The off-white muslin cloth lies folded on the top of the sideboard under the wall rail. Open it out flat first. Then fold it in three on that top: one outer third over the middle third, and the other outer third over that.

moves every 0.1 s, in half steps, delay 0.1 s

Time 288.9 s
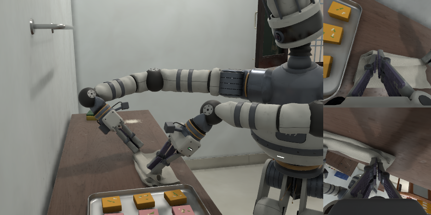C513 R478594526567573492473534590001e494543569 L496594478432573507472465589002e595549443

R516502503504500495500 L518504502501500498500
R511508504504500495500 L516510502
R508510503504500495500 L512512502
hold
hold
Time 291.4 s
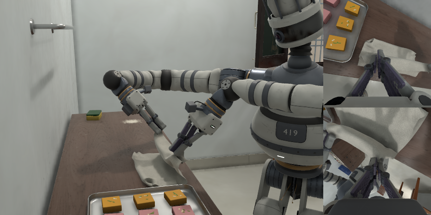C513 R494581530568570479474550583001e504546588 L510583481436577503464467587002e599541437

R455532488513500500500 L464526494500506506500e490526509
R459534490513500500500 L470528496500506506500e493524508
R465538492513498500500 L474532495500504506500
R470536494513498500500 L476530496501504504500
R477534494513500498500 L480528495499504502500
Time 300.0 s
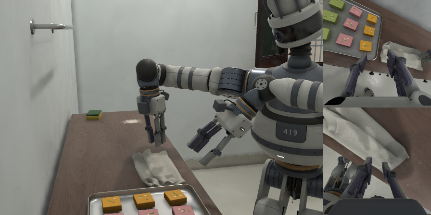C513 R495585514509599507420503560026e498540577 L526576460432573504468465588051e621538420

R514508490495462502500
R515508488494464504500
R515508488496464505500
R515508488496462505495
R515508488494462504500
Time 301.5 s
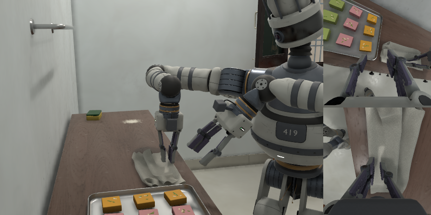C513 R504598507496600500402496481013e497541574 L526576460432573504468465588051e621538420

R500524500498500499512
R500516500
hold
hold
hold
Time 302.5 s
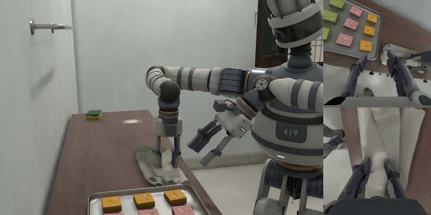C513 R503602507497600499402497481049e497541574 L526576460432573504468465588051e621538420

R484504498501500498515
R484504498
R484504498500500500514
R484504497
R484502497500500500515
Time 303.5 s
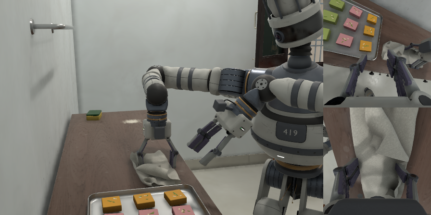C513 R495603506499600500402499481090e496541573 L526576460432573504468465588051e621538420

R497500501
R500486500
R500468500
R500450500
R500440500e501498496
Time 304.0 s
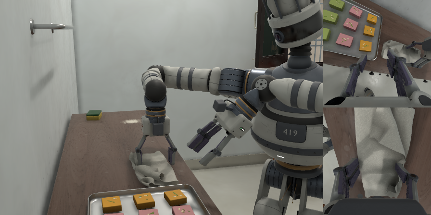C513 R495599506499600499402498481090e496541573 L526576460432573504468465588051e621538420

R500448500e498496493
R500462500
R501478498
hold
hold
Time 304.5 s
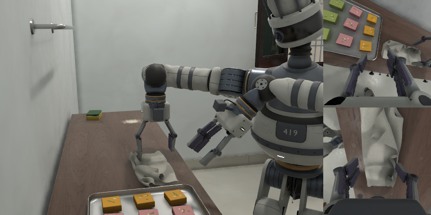C513 R495589505499600499402499481090e496539573 L526576460432573504468465588051e621538420

hold
R498500512501516503483
R498500523502530505466
R499500527502534507500
R501500528502534507460
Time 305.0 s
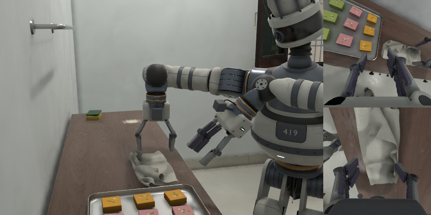C513 R495589508496600501400496494090e497540574 L526576460432573504468465588051e621538420

R499500527502536507460
R499500527501536509460
R499500527499534508478
R500504525500534506480
R499518521502528505500
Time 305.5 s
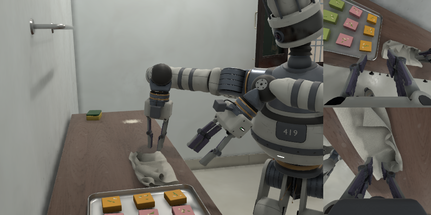C513 R494589515489599503404489526019e499542580 L526576460432573505468465588051e621538420

R500532517503520503500
R499538510501510503500
R499536504
R500532500
R502528501
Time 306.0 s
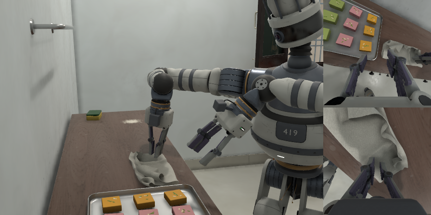C513 R494598518488599505408487537013e501544583 L526576460432573504468465588051e621538420

R502524501
R500522500500500500513
R500516500
hold
hold
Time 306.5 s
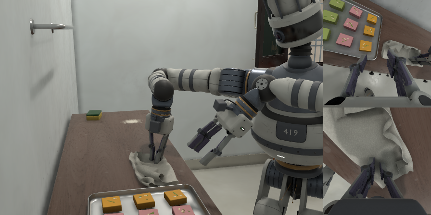C513 R494601518487599505408486537016e501545583 L526576460432573504468465588051e621538420

hold
hold
R497508501501500498513
R492506504498500495500
R487506506495500490515
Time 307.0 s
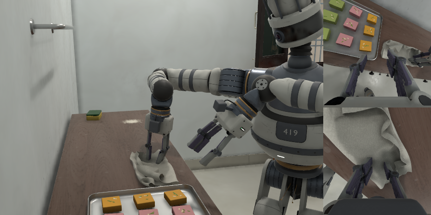C513 R494602518489599505408488538037e501545583 L526576460432573504468465588051e621538420

R483504507497500490500
R485504507498500493514
R483504507499500497500
R485504507499500497514
R485504507
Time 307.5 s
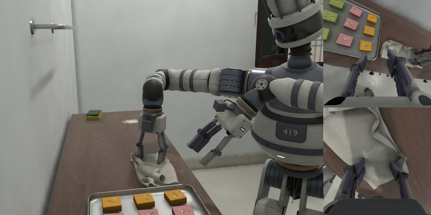C513 R490602520496600502408496538076e503546586 L526576460432573504468465588051e621538420

R485504507501500498515
R485504507
R485506505498500499515
R485506505
R485506505
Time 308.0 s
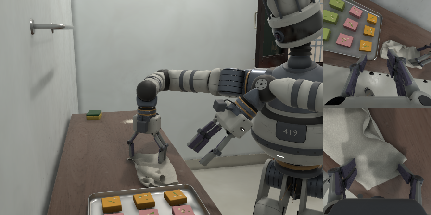C513 R486603522498600501407497538104e503547587 L526576460432573504468465588051e621538420

R485508505
R485508505
R490506503500500500500
R495502502
R497480501
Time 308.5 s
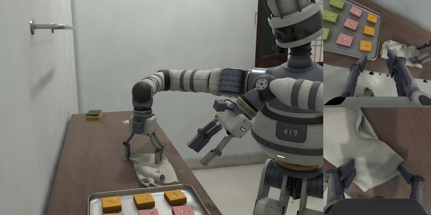C513 R483604523498600501407498538104e504547587 L526576460432573504468465588051e621538420

R500456500501500503496
R507442492501494503500
R511442487500486500488
R512458485500476500500
R512476485499468502479
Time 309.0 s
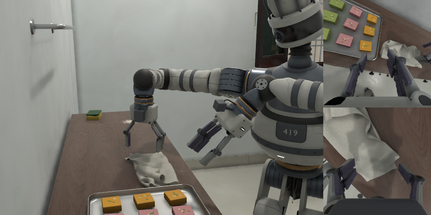C513 R485592521497600500404497529100e502545586 L526576460432573504468465588051e621538420

R512490485501462503500
R512492485499460502492
R514494484499462502500
R515494482499462504491
R515494482499462504500
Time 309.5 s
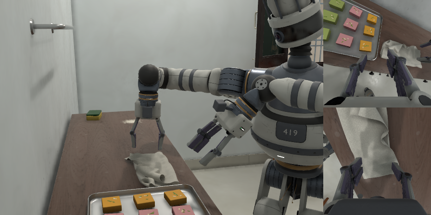C513 R488589517494600498400494494065e501544584 L526576460432573504468465588051e621538420

R515496482499462502492
R515496482499462502500
R515496482499462502491
R515496482497462501500
R515496482497462503492
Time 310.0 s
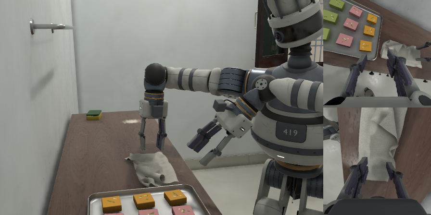C513 R492588512493600495408492461048e500543581 L526576460432573504468465588051e621538420

R515496482499464504500
R515494482499464502491
R515496482499462502500
R515496482499462502492
R515496482499462502500
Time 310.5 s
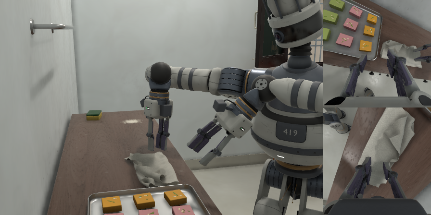C513 R496587508492599492425489435027e499541579 L526576460432573504468465588051e621538420

R515494482497462501491
R513496481497462503500
R512496483499464504500
R508498490499478502500
hold
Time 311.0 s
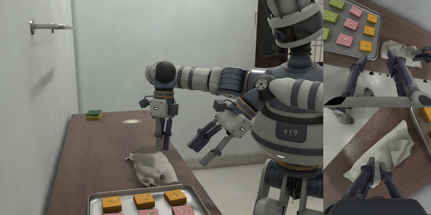C513 R499586503493599489451487414012e497540576 L526576460432573504468465588051e621538420

hold
R499522497500500500500
R496544492
R496554492
R496546494
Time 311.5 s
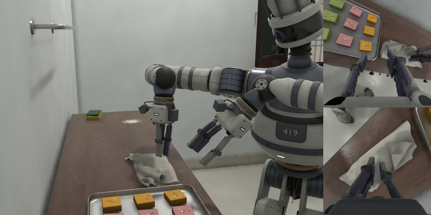C513 R499593502493599489452487413012e497541575 L526576460432573504468465588051e621538420

R497536497
R498530499
R500528500
R500526500500500500514
R500516500
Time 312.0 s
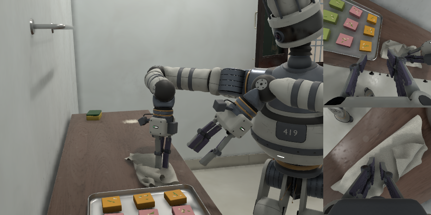C513 R498601502493599489452487413012e497542575 L526576460432573504468465588051e621538420

hold
hold
R499508502501500498514
R496508494505500498500
R493506489510500495517
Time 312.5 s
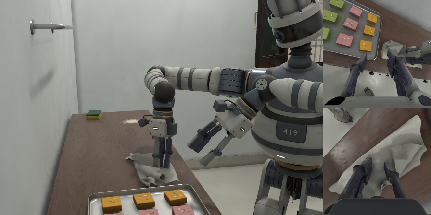C513 R498601501494599489452488413039e497542575 L526576460432573504468465588051e621538420

R491506484508500494500
R492504487506500496515
R492504487503500499500e494502481
R492506487503500499515
R491506484
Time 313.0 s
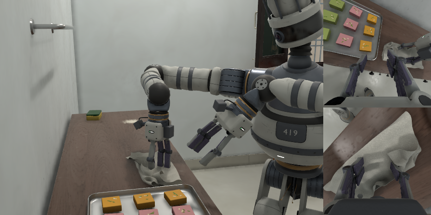C513 R496602498498600496451496413071e494540568 L526576460432573504468465588051e621538420

R491504484500500500516
R493504485500500500500
R493506485502500501516
R490506486
R490506486500500500500
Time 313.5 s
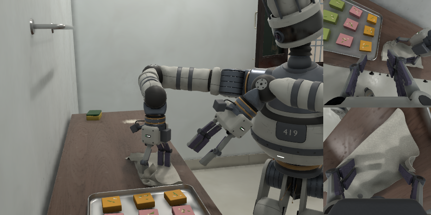C513 R494604493498600498451498413108e493539562 L526576460432573504468465588051e621538420

R492508487
R494510487
R495508490500500500500
hold
R496498494
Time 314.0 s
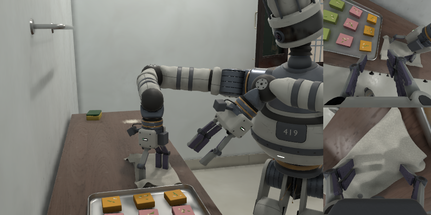C513 R492605491499600499451498413108e492539559 L526576460432573504468465588051e621538420

R492492487
R488490479
R486490474
R487482476
R490470481
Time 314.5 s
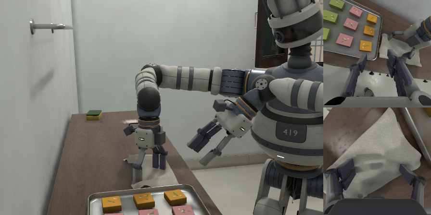C513 R490603486499600498451498413108e492538555 L526576460432573504468465588051e621538420

R495452490
R497440497
R500442500
R501456498
R501478498
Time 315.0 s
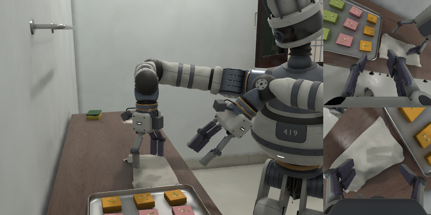C513 R489590484499600498451497413108e492533553 L526576460432573504468465588051e621538420

hold
R500500500
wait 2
R500486519 L507494498500500500506
R499468540 L513488498500500500519
R501450562 L520480497
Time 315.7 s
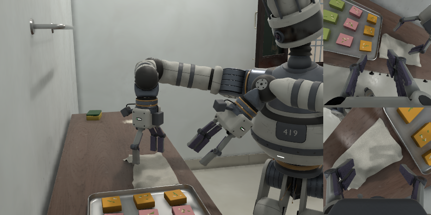C513 R489587485499600498451498413108e492532554 L526576460432573504468465588051e621538420

R501440577500500500503 L525478496501500498531
R498442590503504499500 L527478495
R496448601503506499500 L530478494500500500534
R494462608503512499500 L531480492e527496488
R493474604505518498500 L529486491
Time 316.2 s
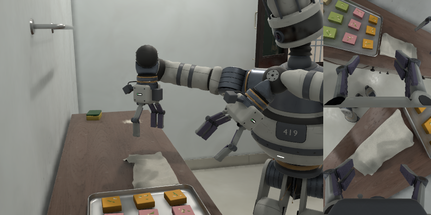C513 R488573506498600497450496414111e496535572 L533570458432573504468465588089e627534418

R494488570505514498500 L517492493
hold
R499500504
hold
hold
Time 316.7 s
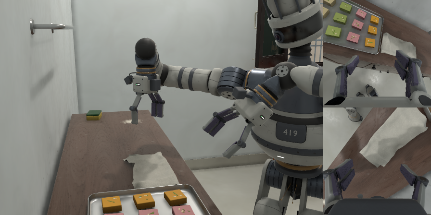C513 R487569520499600498443498418111e500541581 L537568457432573505468465588089e631534416

R500500511500502500500 L504500499500500500506
R495496543500508500500e514518526 L512496496
R492492576500514500500e535502557 L521492495500500500513e511498498
R491488599503518499500e554486576 L526488492
R488484623504522499500e572474591 L529490489501500498518
